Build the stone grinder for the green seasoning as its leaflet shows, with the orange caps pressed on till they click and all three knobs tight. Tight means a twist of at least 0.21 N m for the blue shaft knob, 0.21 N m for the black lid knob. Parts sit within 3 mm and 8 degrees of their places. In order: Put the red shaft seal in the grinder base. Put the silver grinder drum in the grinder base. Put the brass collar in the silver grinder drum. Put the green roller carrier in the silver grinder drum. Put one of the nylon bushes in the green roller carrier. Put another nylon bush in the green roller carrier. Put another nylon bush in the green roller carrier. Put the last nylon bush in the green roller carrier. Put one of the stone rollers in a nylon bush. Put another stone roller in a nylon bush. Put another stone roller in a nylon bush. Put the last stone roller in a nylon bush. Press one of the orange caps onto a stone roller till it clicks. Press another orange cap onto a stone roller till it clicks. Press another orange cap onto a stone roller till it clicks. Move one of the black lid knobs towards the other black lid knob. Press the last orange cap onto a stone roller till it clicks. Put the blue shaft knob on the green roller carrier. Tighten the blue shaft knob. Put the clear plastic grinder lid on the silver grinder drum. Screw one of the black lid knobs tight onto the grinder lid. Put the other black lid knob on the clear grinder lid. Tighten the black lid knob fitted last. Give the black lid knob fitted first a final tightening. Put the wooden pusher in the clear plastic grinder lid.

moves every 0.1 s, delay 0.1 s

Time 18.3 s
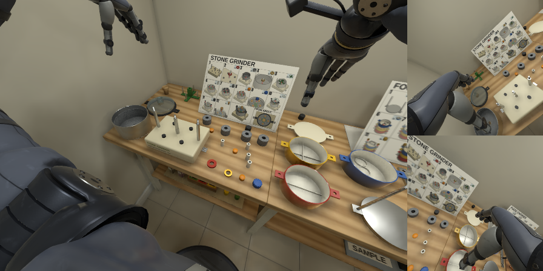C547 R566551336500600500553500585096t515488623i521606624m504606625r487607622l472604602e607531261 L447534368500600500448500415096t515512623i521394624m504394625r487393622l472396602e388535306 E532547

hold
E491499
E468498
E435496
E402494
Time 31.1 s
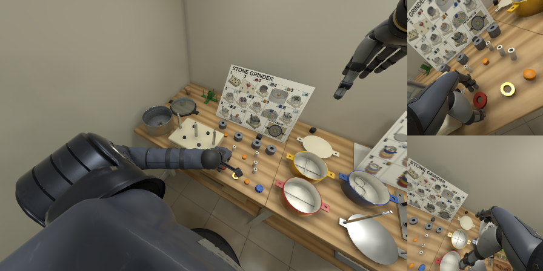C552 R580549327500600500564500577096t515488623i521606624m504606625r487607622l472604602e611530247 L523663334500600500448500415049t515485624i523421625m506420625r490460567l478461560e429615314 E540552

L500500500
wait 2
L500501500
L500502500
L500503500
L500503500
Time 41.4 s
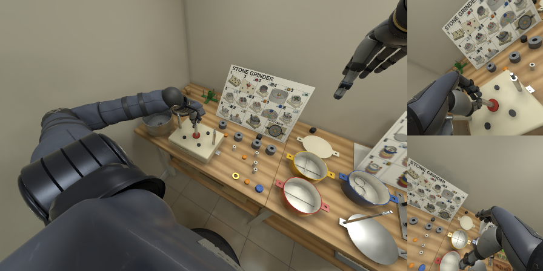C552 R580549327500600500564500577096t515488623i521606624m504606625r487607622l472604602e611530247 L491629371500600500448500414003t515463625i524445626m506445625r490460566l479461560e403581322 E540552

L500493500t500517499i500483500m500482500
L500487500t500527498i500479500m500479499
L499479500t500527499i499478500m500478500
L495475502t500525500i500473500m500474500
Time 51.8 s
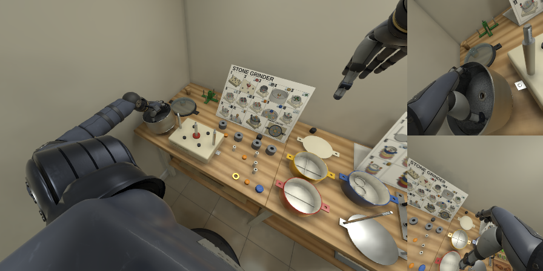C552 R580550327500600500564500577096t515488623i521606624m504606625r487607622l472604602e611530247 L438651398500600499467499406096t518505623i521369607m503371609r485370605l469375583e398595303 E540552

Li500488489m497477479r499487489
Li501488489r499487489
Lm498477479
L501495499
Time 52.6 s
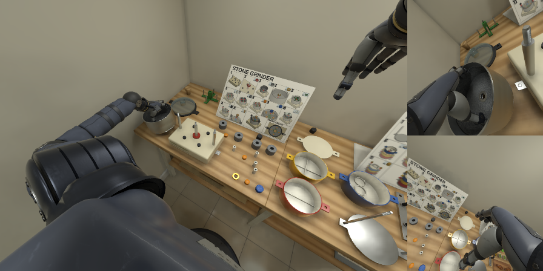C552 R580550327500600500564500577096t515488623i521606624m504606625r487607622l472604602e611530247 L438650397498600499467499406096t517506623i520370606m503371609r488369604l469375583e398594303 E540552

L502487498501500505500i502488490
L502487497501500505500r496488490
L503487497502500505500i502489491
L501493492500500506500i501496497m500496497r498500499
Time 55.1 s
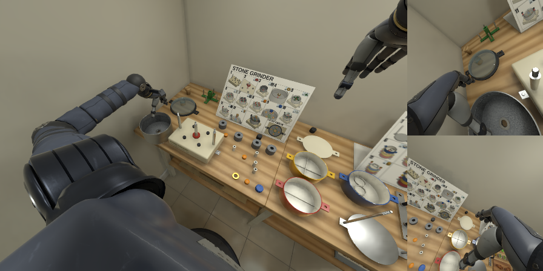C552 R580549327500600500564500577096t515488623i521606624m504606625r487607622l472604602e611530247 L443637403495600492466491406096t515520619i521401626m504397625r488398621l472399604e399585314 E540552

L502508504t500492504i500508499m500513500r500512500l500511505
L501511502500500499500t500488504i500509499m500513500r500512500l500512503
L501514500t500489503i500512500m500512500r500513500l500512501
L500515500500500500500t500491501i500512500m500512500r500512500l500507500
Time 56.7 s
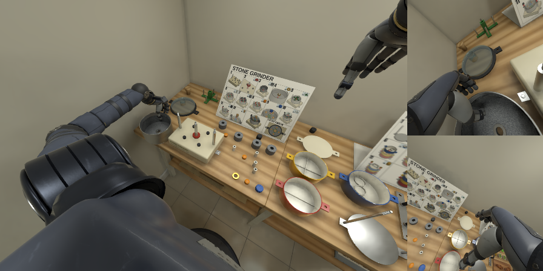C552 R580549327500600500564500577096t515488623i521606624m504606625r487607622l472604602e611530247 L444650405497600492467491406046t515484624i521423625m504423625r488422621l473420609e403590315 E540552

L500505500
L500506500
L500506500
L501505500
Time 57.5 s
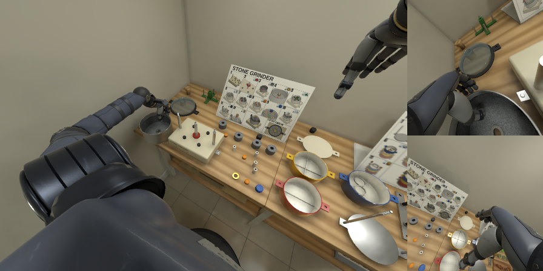C552 R580549327500600500564500577096t515488623i521606624m504606625r487607622l472604602e611530247 L444654404497600491467491406046t515484624i521422625m504422625r488422621l473420609e404593315 E540552

L500505500
L500505500
L500505500
L500505500
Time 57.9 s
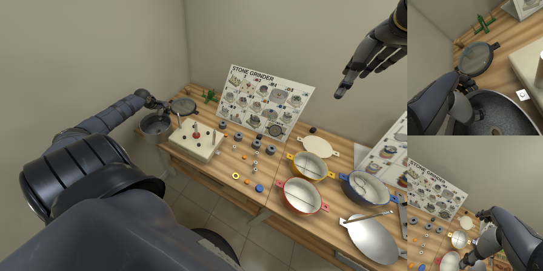C552 R580549327500600500564500577096t515488623i521606624m504606625r487607622l472604602e611530247 L444657405497600492466491406046t515484624i521422625m504422625r488422621l473420609e405594315 E540552

L500505500
L501505500
L501505500
L500505500
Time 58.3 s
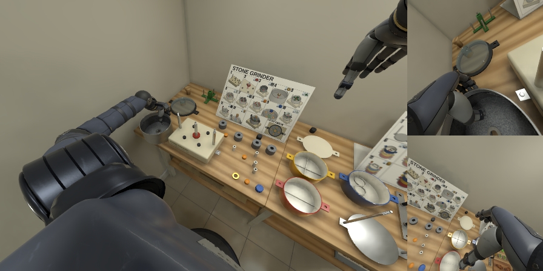C552 R580549327500600500564500577096t515488623i521606624m504606625r487607622l472604602e611530247 L444659405497600491467491406046t515484624i521422625m504422625r488422621l473420609e406595315 E540552

hold
hold
hold
L500500500t500495500i500505500m500504500r500505500l500505500
hold
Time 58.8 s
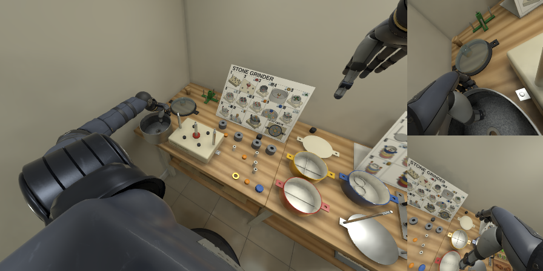C552 R580549327500600500564500577096t515488623i521606624m504606625r487607622l472604602e611530247 L444660405497600492467491406046t515484624i521423625m504423625r488422621l473420609e406595315 E540552

Li500505500m500504500r500505500l500505500
Lt500496500i500504500m500504500r500505500l500505500
Li500504500m500504500r500505500l500505500
Lt500497500i500504500m500504500r500505500l500505500
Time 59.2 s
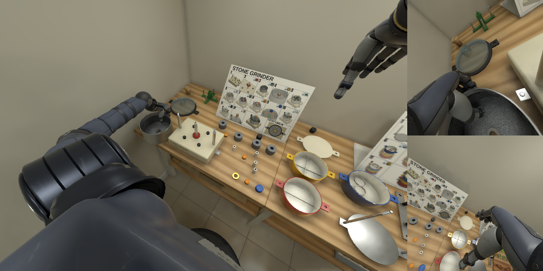C552 R580549327500600500564500577096t515488623i521606624m504606625r487607622l472604602e611530247 L444660405497600492467491406034t515478624i521429625m504428625r488429621l473428609e406596315 E540552

Lt500496500i500504500m500504500r500505500l500505500
Li500504500m500504500r500505500l500505500
Lt499496500i500504500m500504500r500505500l500505500
Lt499496500i500504500m500504500r500505500l500505500
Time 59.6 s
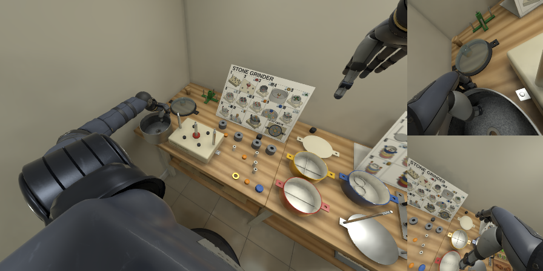C552 R580549327500600500564500577096t515488623i521606624m504606625r487607622l472604602e611530247 L444660405497600492467491406025t516474624i521434625m504433625r488436622l472434609e406596315 E540552

Lt500496500i500504500m500504500r500505500l500505500
Lt500496500i500504500m500504500r500505500l500505500
Lt500496500i500505500m500504500r500505500l500505500
Lt500496500i500505500m500504500r500505500l500505500
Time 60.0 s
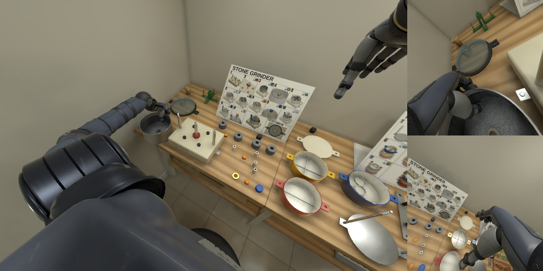C552 R580549327500600500564500577096t515488623i521606624m504606625r487607622l472604602e611530247 L444660405497600492467491406015t515469624i521439625m504438625r488442622l472441609e406596315 E540552

Lt500496500i500503500m500504500r500505500l500505500
Lt500495500i500499500m500499500r499500500l500504500
Lt500495500r500499499
Lt500495500
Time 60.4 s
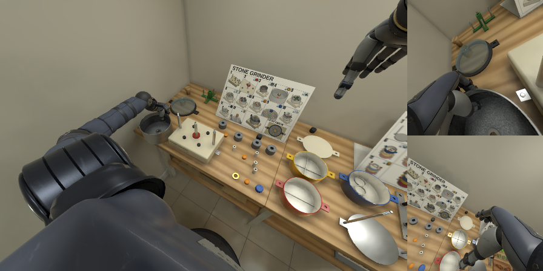C552 R580549327500600500564500577096t515488623i521606624m504606625r487607622l472604602e610530247 L444660405497600492466491406008t515464624i521441626m504440625r487444622l472446609e406596315 E540552

Lt500495500
Lt500495500
Lt501493497i499506498m500502499l501496500
Lt502480491i499514496m500507498r500502499l501498500
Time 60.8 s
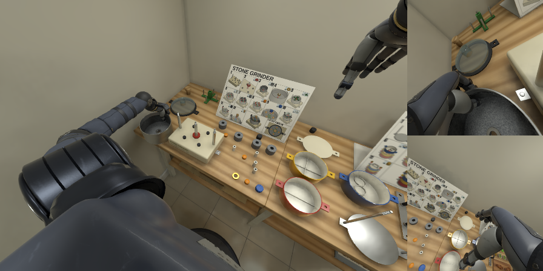C552 R580549327500600500564500577096t515488623i521606624m504606625r487607622l472604602e611530247 L444660405497600491466491406003t515458624i521440625m504439625r488443621l472446609e406596315 E540552

Lt504469483i499520492m500511496r500504498
Lt504468481i499520491r500505498
Li498520491
Lm501510496r501503499
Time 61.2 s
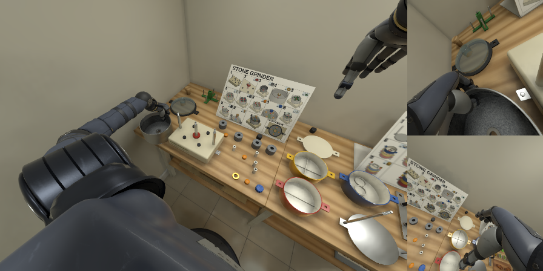C552 R580549327500600500564500577096t515488623i521606624m504606625r487607622l472604602e611530247 L444660405497600492466491406000t516456623i525443625m504441625r487444621l473445609e406596315 E540552

hold
Lt504467481m500509496
hold
L500499499
Li490519491
hold
Li490520490
hold
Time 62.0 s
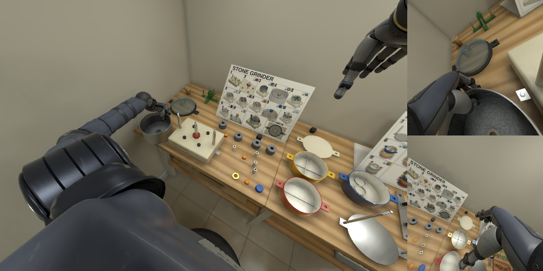C552 R580549327500600500564500577096t515488623i521606624m504606625r487607622l472604602e611530247 L444660405497600492467491406000t516457623i529444625m504442625r488445621l473445609e406596314 E540552

hold
L499498499
hold
Lt506467481i494522489m501510495
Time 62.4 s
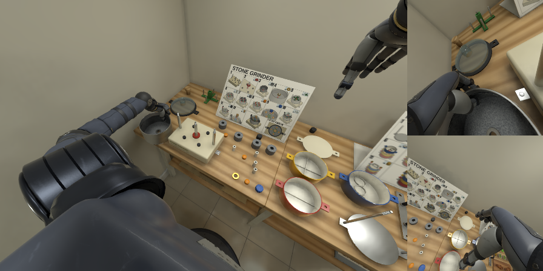C552 R580549327500600500564500577096t515488623i521606624m504606625r487607622l472604602e611530247 L444660404497600492466491406000t515457623i526443625m504441625r488444621l473445609e406596314 E540552

hold
hold
L500497500i498520491
L500496500
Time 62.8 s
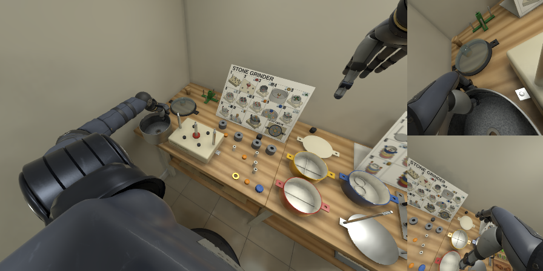C552 R580549327500600500564500577096t515488623i521606624m504606625r487607622l472604602e611530247 L444660404497600492466491406000t515457623i521443625m504441625r488444621l473445609e406595314 E540552

L500494500
L501492500i501518492r500503499
L501490501
L502489501
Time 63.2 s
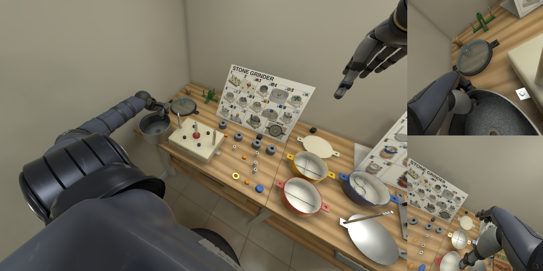C552 R580549327500600500564500577096t515488623i521606624m504606625r487607622l472604602e611530247 L444658405497600491466491406000t515457623i518443625m504442625r488445621l473445609e406595314 E540552

L502489501
L502489501
L501491500
L500494500
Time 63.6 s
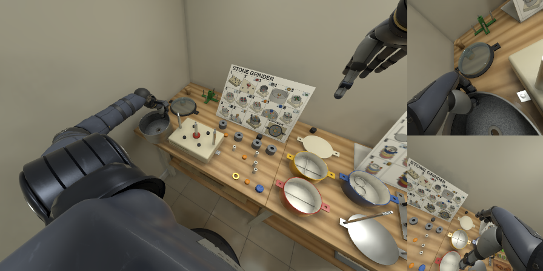C552 R580549327500600500564500577096t515488623i521606624m504606625r487607622l472604602e611530247 L444655405497600492466491406000t514457623i518443625m504442625r488445621l473445609e405593315 E540552

L500496500
L501496500
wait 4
L500497499499500501500
L501497500498500501500
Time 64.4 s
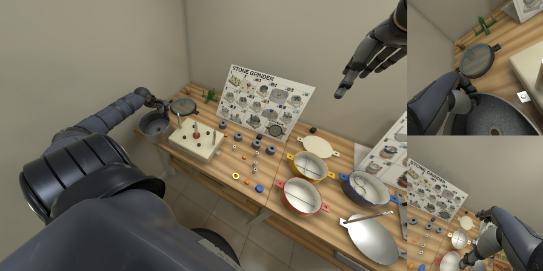C552 R580549327500600500564500577096t515488623i521606624m504606625r487607622l472604602e611530247 L444655405497600491466491406000t515457623i518443625m504442625r488445621l473445609e405593315 E540552

L501497500497499501500
L501497500496499502500
L501497500495500502500
L501497501495500502500
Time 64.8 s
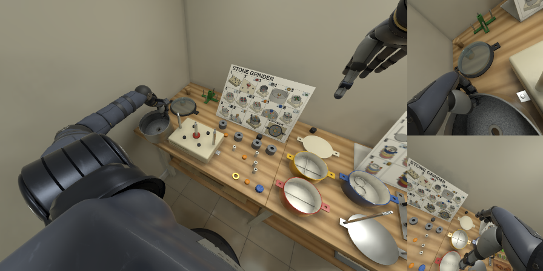C552 R580549327500600500564500577096t515488623i521606624m504606625r487607622l472604602e611530247 L445655405495599487467486407000t515457623i518443625m504442625r488445621l473445609e406593317 E540552

L501497501494499502500t506467482i502519492
L501497500494499503500
L501497500495500503500
L501496500495500502500
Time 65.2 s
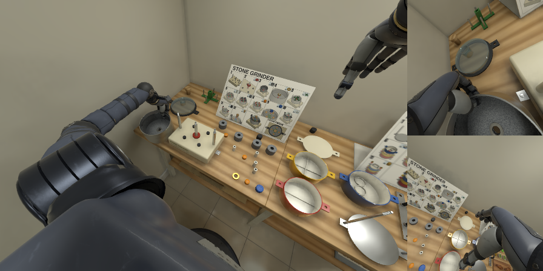C552 R580549327500600500564500577096t515488623i521606624m504606625r487607622l472604602e611530247 L445655405492598480467479408001t515457624i519442625m504441625r488446620l473445609e409592320 E540552

L501495499495500501500
L501496499
hold
hold
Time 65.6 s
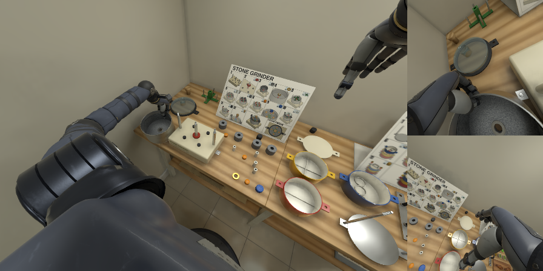C552 R580549327500600500564500577096t515488623i521606624m504606625r487607622l472604602e611530247 L445655406492597477467475409001t516457623i519441625m504441625r488447620l473445609e411592322 E540552

hold
Lt503468482i501521491r500500501
hold
L500495499498500501500r500502499
L500496499
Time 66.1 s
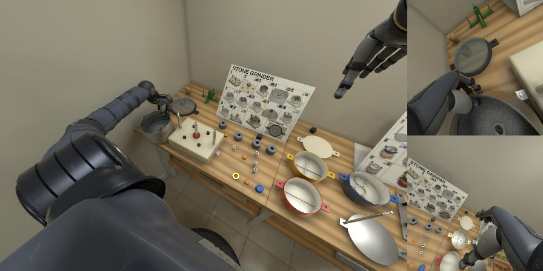C552 R580549327500600500564500577096t515488623i521606624m504606625r487607622l472604602e611530247 L445655406491597477468475409000t519458624i530444625m504442624r488447621l473445609e411592322 E540552

hold
hold
L501496499498500501500
L501496499498500502500
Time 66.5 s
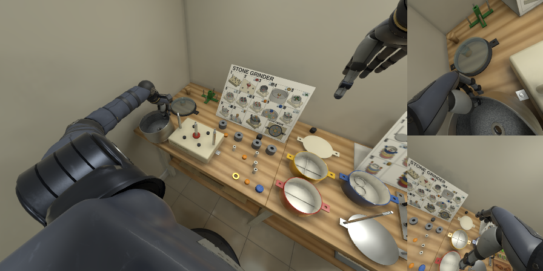C552 R580549327500600500564500577096t515488623i521606624m504606625r487607622l472604602e611530247 L445655406491597477468475409000t519458624i530444625m504442624r488447620l473445609e411592322 E540552

L502496499498500503500t499467482i490519491
L502495500497500505500
L503495500497500506500t499467482i491521490
L503495500497500506500
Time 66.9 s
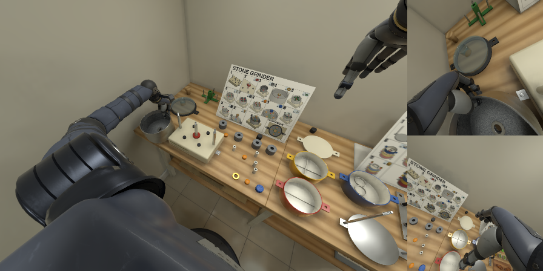C552 R580549327500600500564500577096t515488623i521606624m504606625r487607622l472604602e611530247 L445655406487596476469473409001t517458624i525442625m504441625r488447620l473445609e412592323 E540552

L504495500497500506500
L503494501496500506500
L503494500496500506500
L503494500497500505500
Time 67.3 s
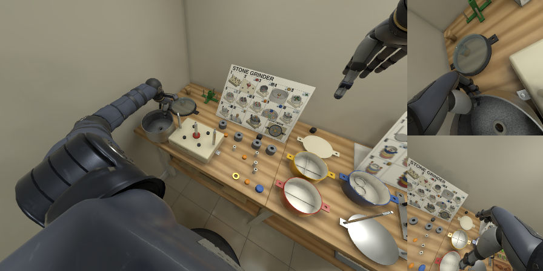C552 R580549327500600500564500577096t515488623i521606624m504606625r487607622l472604602e611530247 L446654407479594474471469409001t516457624i523442626m504441624r488448620l473445609e415592326 E540552

L502495499498500504500
L501495499497500503500
hold
hold
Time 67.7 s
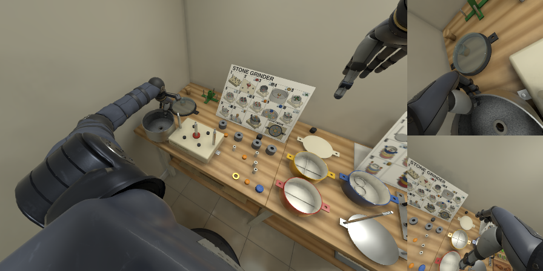C552 R580549327500600500564500577096t515488623i521606624m504606625r487607622l472604602e611530247 L447654407475593473473467410001t516457624i523441626m504442624r488448620l473445609e417592327 E540552

hold
hold
L501496498
hold
hold
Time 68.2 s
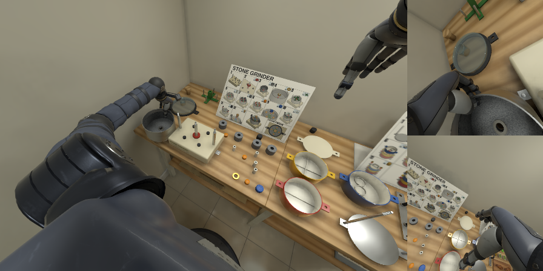C552 R580549327500600500564500577096t515488623i521606624m504606625r487607622l472604602e611530247 L447654407475593473473467410001t516457624i523441626m504442624r488448620l473445609e417592327 E540552

hold
hold
hold
hold
Lt501468483i496524489
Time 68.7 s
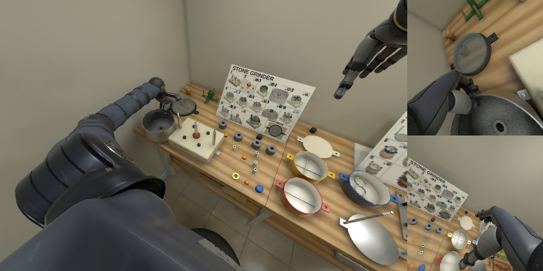C552 R580549327500600500564500577096t515488623i521606624m504606625r487607622l472604602e611530247 L447654407475593473473467410001t516457624i523441626m504442624r488448620l473445609e417592327 E540552

hold
hold
hold
hold
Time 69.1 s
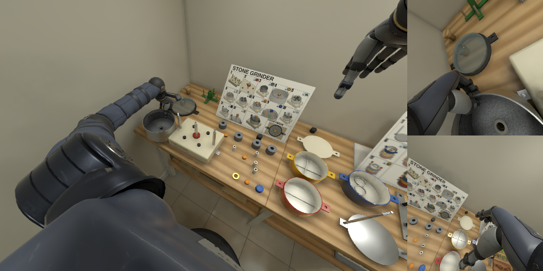C552 R580549327500600500564500577096t515488623i521606624m504606625r487607622l472604602e611530247 L447654407475593473473467410001t516458624i522441626m504442624r488448619l473445609e417592327 E540552

hold
hold
hold
hold
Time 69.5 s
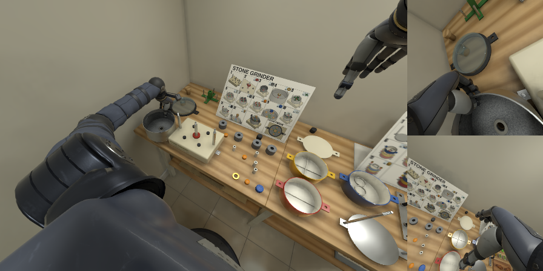C552 R580549327500600500564500577096t515488623i521606624m504606625r487607622l472604602e611530247 L447654407475593473473467410001t516458624i522441626m504442624r488448619l473445609e417592327 E540552

hold
hold
hold
hold
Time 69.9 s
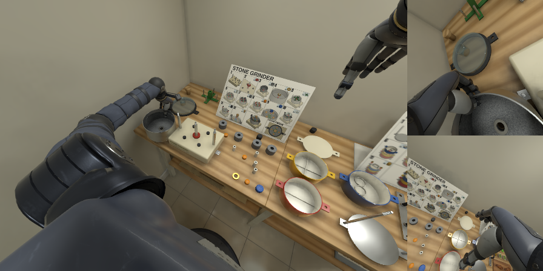C552 R580549327500600500564500577096t515488623i521606624m504606625r487607622l472604602e611530247 L447654407475593473473467410001t516458624i522441626m504442624r488448619l473445609e417592327 E540552

hold
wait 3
L500494500
L499491501497500500500
L499487502
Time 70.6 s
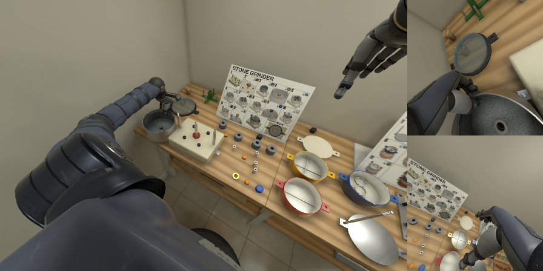C552 R580549327500600500564500577096t515488623i521606624m504606625r487607622l472604602e611530247 L447654407475593473473467410001t516458624i522441626m504442624r488448619l473445609e417592327 E540552

L498485502496500499500
L498481503494500499500
L498479504494500499500
L499478503
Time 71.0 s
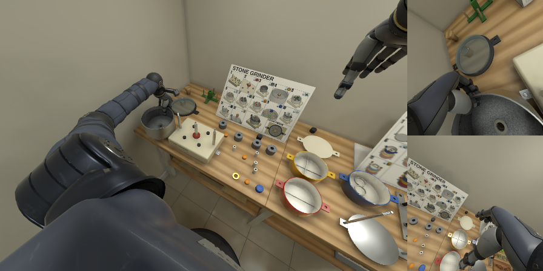C552 R580549327500600500564500577096t515488623i521606624m504606625r487607622l472604602e611530247 L446649409477593470472465411001t516458624i522441626m504442624r488448619l473445609e418590329 E540552

L500479501496500500500
L501479501
L501479501497500501500t501469483i498525488m501509496
L502478501
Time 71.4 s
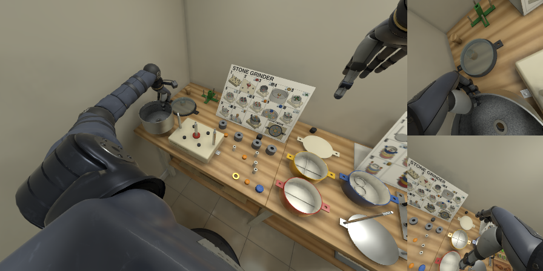C552 R580549327500600500564500577096t515488623i521606624m504606625r487607622l472604602e611530247 L445641410479592468471463412001t516458624i522441626m504442624r488448619l473445609e418587331 E540552

L502479500
L502480500i501523490
L501483499
L501486499
